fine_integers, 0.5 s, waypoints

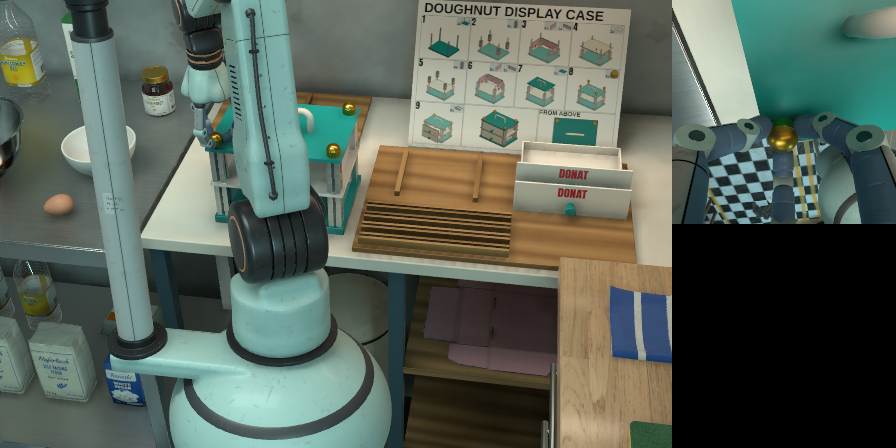R 338 200 184, -1 0 -100, -66 -76 1, 21, tips 0 -19 145, 16 8 145, -16 8 144. Base. Camera -1022 -283 1088, 77 15 -61, 17 -99 -3
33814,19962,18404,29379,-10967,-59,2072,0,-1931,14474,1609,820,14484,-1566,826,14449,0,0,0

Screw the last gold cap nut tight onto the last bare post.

33812,19962,18403,29387,-10952,-56,3274,0,-2499,14605,2179,1210,14598,-2157,1214,14570,9,5,0
